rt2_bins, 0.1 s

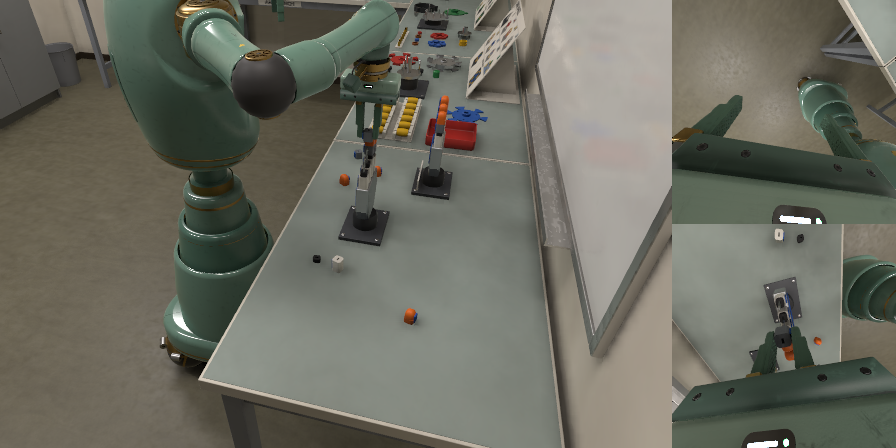R 343 -367 260, 0 1 -100, -87 50 1, 21. L 292 437 304, 0 0 -100, 0 -100 0, 110. Base. Camera 46 -1212 711, 21 76 -61, 97 -26 0

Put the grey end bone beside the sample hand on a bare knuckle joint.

0 128 128 123 128 128 128 254 128 128 128 128 128 128 0 128 128 128
